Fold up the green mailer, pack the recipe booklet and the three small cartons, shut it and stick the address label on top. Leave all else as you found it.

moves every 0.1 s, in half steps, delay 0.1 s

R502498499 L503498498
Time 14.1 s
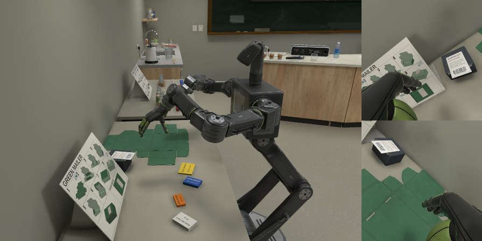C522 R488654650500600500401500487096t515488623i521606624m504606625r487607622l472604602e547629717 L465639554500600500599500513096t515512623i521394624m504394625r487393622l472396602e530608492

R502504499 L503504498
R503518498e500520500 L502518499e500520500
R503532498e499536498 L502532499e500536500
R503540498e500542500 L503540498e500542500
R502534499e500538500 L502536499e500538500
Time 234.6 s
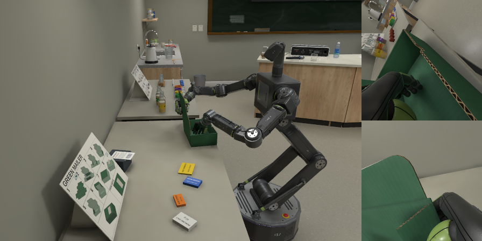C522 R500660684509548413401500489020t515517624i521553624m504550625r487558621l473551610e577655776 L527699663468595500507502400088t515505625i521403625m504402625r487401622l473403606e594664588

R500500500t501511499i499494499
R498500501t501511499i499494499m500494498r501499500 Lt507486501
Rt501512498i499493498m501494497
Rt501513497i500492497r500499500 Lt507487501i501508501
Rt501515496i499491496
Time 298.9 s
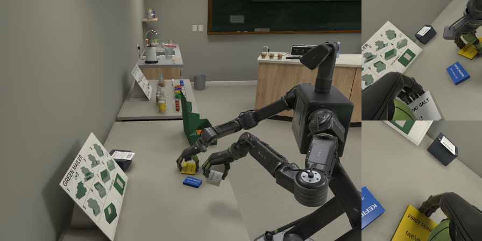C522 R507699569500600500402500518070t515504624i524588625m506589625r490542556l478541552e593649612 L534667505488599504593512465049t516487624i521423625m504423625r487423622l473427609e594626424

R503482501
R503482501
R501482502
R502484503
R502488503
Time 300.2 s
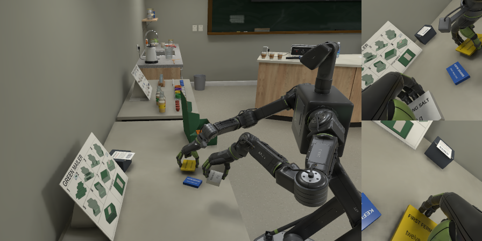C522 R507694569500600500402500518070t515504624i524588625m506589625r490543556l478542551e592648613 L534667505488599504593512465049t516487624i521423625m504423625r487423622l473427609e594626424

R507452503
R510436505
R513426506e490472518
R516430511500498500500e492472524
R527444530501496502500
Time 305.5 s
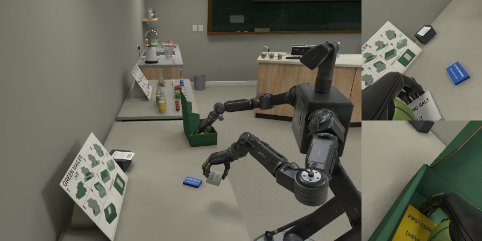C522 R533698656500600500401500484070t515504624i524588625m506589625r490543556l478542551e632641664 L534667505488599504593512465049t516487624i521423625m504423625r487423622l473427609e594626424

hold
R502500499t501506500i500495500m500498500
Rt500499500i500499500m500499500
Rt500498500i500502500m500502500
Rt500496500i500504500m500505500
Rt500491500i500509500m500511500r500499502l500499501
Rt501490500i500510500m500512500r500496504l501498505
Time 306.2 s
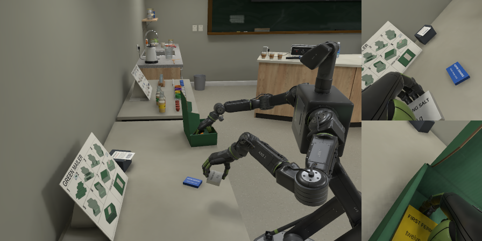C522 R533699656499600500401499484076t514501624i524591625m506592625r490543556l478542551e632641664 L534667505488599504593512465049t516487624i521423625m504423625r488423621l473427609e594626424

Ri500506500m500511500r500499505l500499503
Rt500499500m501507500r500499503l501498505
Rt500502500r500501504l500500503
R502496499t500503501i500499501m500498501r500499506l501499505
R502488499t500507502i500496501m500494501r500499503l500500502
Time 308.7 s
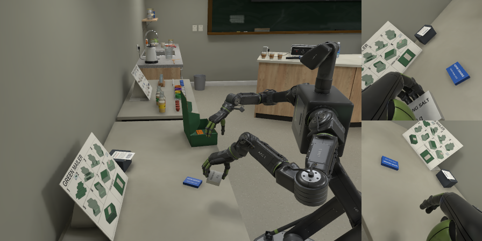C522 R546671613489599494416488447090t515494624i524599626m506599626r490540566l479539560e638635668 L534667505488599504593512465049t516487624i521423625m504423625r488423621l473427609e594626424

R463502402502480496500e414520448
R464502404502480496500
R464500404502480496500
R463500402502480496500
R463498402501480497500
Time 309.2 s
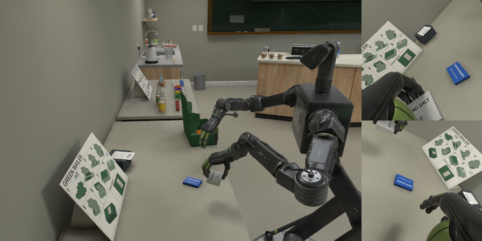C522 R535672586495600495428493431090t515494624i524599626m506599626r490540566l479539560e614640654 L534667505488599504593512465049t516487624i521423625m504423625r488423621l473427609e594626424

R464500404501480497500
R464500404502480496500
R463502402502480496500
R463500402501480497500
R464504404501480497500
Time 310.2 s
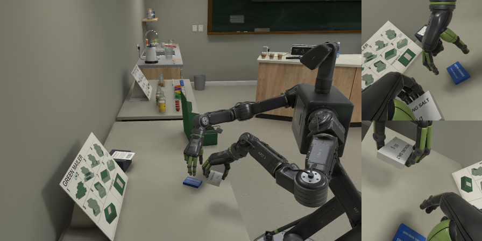C522 R515680538505600498456501410090t515494624i524599626m506599626r490540566l479539560e584634605 L534667505488599504593512465049t516487624i521423625m504423625r488423621l473427609e594626424

R501526502e498500494
R500510504e500500496
Re501500497
hold
hold
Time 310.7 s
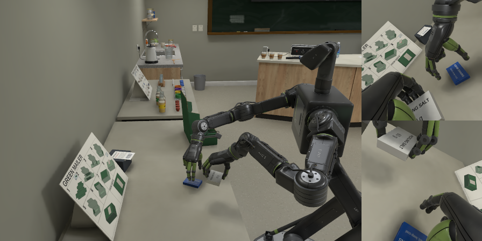C522 R515685538504600498456500410090t515494624i524599626m506599626r490540566l479539560e584633603 L534667505488599504593512465049t516487624i521423625m504423625r488423621l473427609e594626424

R504496502
hold
Rt500499500i499501500r500500501
Rt500497500i499504500m499502500r499498514l501498505
Rt500495499i498503500m498505500r498510539l501501526
Rt500495499i498503500m498506500r495544553l497524546
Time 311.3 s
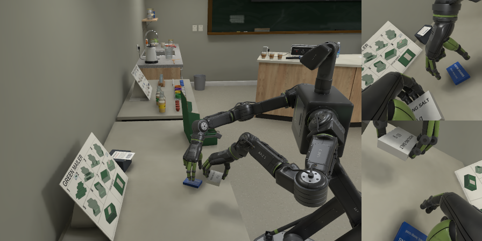C522 R515685538504600498456500410092t515493624i523601625m506600626r490539569l479538561e584633603 L534667505488599504593512465049t516487624i521423625m504423625r488423621l473427609e594626424

Ri498503499m499505500r498565539l492559539
Ri499503499r500548518l492560517
Rr501522501l496541496
Rr500510498l500515493
R503500501t500510501i500495501m500494499r500499498l501495502
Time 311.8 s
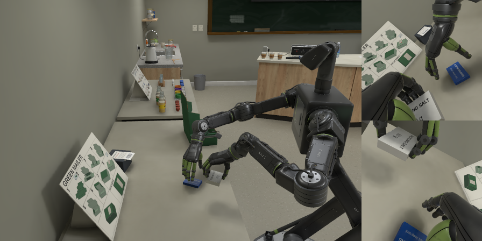C522 R515685538504600498456500410096t515488623i521606624m504606626r488598623l472597606e584633603 L534667505488599504593512465049t516487624i521423625m504423625r488423621l473427609e594626424

R504510502t500516501i500488501m500488499r500491499l500494503
R502520503i500486501m500488500l500495502e503502493
R500534504t500505500i500490500m500494500r500495500l500498501e503502491
R500540504t500502500i500496500m500494500r500497500e501504487
R502538503t500504500i500499500m500499500e504506488
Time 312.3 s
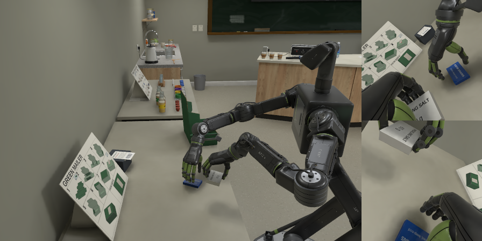C522 R515690538504600498456500410074t515503624i521591626m504594625r488592622l472593608e584634602 L534667505488599504593513465049t516487624i521423625m504423625r488423621l473427609e594626424

R504526502t500509500i500499500m500498500e502506489
R504520502t499500500m500498500e502506489
R504518502t500497500e504508488
R504512502e502506489
R503506501
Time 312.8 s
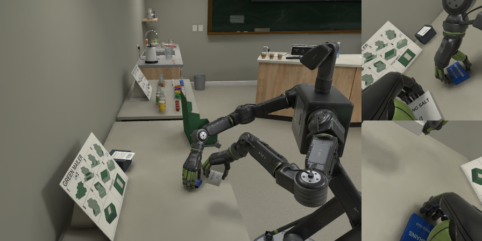C522 R515699538504600498456500410069t515506624i521589626m504590625r488590622l473592608e584636600 L534667505488599504593512465049t516487624i521423625m504423625r488423621l473427609e594626424

R502502503
R502502503m499500501
R502502503499502498500
hold
Rt500505500i500496500m499495501r500495500l500495501
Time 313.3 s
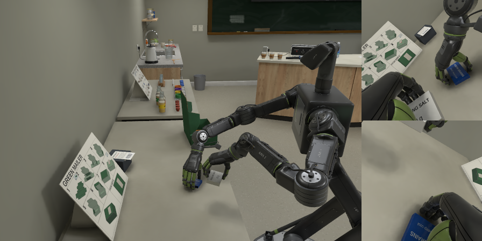C522 R515699538504600497456499410070t515504624i521589626m504589625r488590622l473592608e585637599 L534667505488599504593513465049t516487624i521423625m504423625r488423621l473427609e594626424

R503500505
Rt500505500i500496500m500495500r500495500l500495500
R503500505t500505500i500496500m500495500r500495500l500496500
Rt500505500i500495500m500495500r500495500l500496500
Rm500495500r500495500l500495500
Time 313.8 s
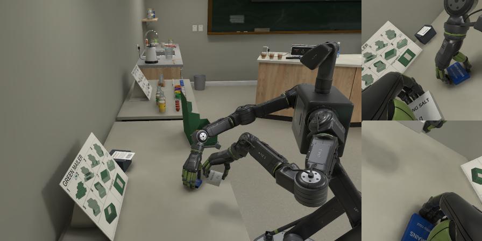C522 R515699538504600497455499411060t515510624i521584626m504585625r488584622l473585609e585637599 L534667505488599504593512465049t516487624i521423625m504423625r488423621l473427609e594626424

Rt500504500i500495500m500495500r500495500l500495500
Rt500499500i500495500m500495500r500495500l500495500
Ri501500500m500495500r499500500l500495500 Lt499470493r500503500
Ri500501500m500495500r500501500l500495500
Rm500495500l500495500
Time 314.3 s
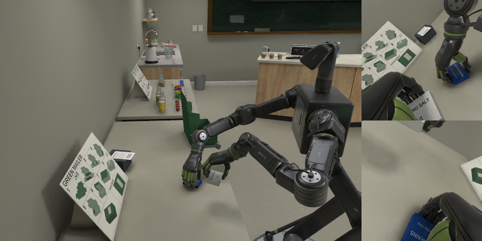C522 R515699538505600497455499411053t515511624i521579626m504579625r488578622l473577609e585637599 L534667505488599504593513465049t516487624i521423625m504423625r488423621l473427609e594626424

Rt500511499i500494499m500498499r500499500l499500500
Rt501523497i500488498m500496499r500497500l500502500
Rt502531494i500484497m500493498r500496499
Rr500496499
Rt502529493i499483497m500490498l500498500
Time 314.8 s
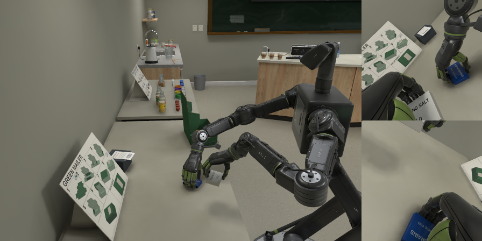C522 R515699538505600497455500411049t516514624i521578625m504578625r487578621l472576609e585637599 L534667505488599504593512465049t514487624i521423625m504423625r488422622l473427609e594626424

Lt502470493i500516497
hold
hold
R504496502
R504490502
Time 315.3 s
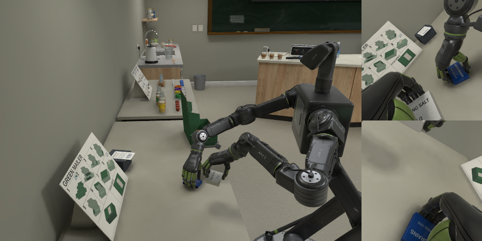C522 R515699538505600497455500411048t516515624i520578625m503578625r487578621l472574609e585637599 L534667505488599504593512465049t515487624i521423625m504423625r488422622l473427609e594626424

R502476503
R501460502t500528494e494476513
R503436501e487458520
R503418501e485450521
R506408506e490458525
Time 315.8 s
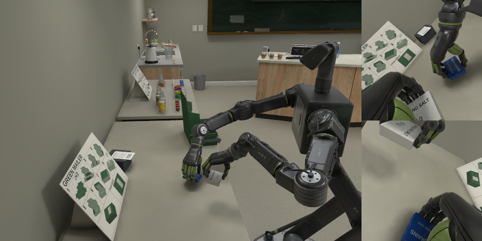C522 R514689539505600498455500411048t516515624i520578625m503578625r487578621l472574609e583631603 L534667505488599504593513465049t515487624i521423625m504423625r488422622l473427609e594626424

R509408513500502500500
R515426538499508503500
R526452562498514504500
R535476584498518504500
R543492596498520504500
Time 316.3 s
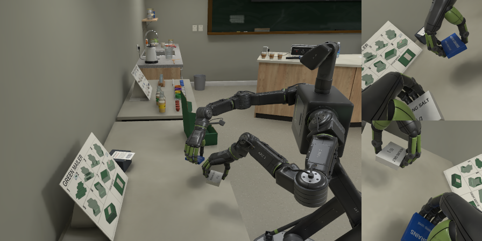C522 R519670548502600497448498414048t516515624i520578625m503578625r487578621l472574609e584622619 L534667505488599504593513465049t515487624i521423625m504423625r488422622l473427609e594626424

R546500597498520504500
R546500597498520504500e559498598
R542498599498522504500e564492592
R541496600498522504500e568494583
R541498600498522504500e572496575
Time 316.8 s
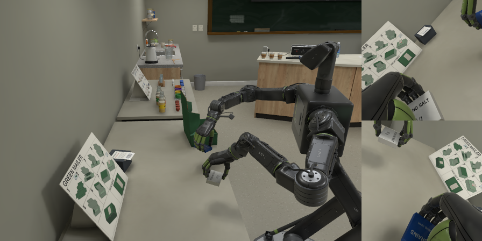C522 R531670576496600495432493427048t516515624i520578625m503578625r487578621l472574609e599622648 L534667505488599504593513465049t515487624i521423625m504423625r488422622l473427609e594626424

R541498600498522504500e578496569
R542498599498520504500t499529493m501490498e580494560
R542498599498520504500
R544498598498522504500
R544498598498522504500
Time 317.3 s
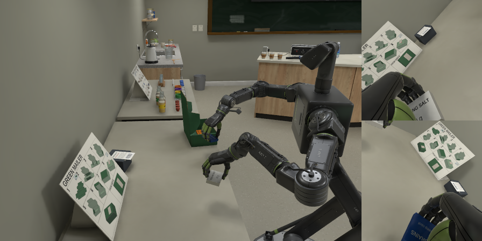C522 R542670603490599494419488443048t514515624i520578625m504578625r487578621l472574609e622620666 L534667505488599504593513465049t515487624i521423625m504423625r488422622l473427609e594626424

R543498596498522504500
R541500597498522504500
R538498599499520506500
R531498599499520506500 Lt503470494r499504499
R519498600498518504500
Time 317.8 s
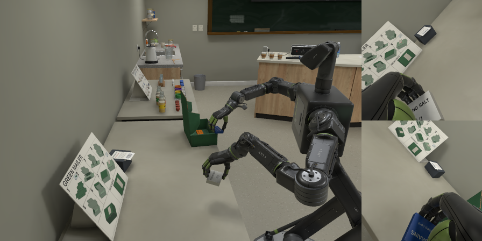C522 R553670630484599494409483461048t514515624i520578625m504578625r487578621l472574609e648617675 L534667505488599504593512465049t515487624i521423625m504423625r488422622l473427609e594626424

R507498603498514501500
R495498606499512503500
R486498604499512503500
R485496602499512503500t501528494 Lt500470493
R485496602499512503500
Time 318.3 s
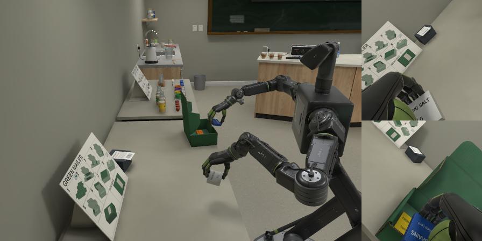C522 R553670659481598495405480474048t514515624i520578625m504578625r487578621l472574609e658614676 L534667506488599504593512465049t517487624i521423625m504423625r487423621l473427609e594626424

R487496601501510502500e488496500
R484496596501510502500
R471498573500510500500
R459508543501508497500
R443512504503504493500
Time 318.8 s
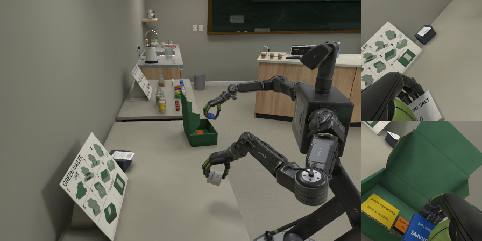C522 R547670684480598496404479483049t514514624i520578625m504578625r487578621l472574609e653615676 L534667506488599504593513465049t517487624i521423625m504423625r487423621l473427609e594626424

R434516476503502491500
R444512469505500492500
R464506478504500495500t502529493 Lt499470493r501503500
R485500488
R497498495
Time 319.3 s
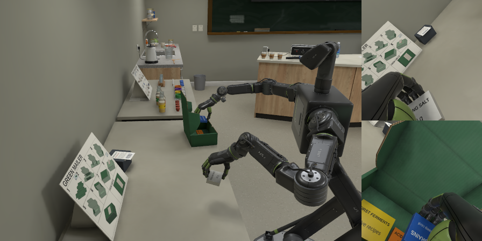C522 R533674680486599498402486484048t515514624i520578625m504578625r487578621l472574609e637618672 L534667505488599504593512465049t516487624i521423625m504423625r487423621l473427609e594626424

R502498499500500500500
R502498499
hold
hold
hold
hold
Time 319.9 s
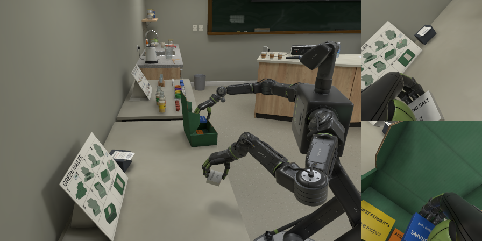C522 R533674680487599498402486484048t515514624i520578625m504578625r487578621l472574609e636619672 L534667505488599504593512465049t516487624i521423625m504423625r487423622l473427609e594626424

R503496498
hold
R502496499
hold
hold
R493498497500500496500
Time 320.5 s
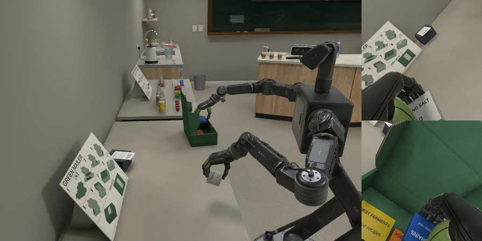C522 R533674680487599498402486484048t515514624i520578625m504578625r487578621l472574609e636618672 L534667506488599504593512465049t516487624i521423625m504423625r487423622l473427609e594626424

R487500494498498489500
R482508495496498483500
R482518498497500481500
R488540496499500487500
R496560498
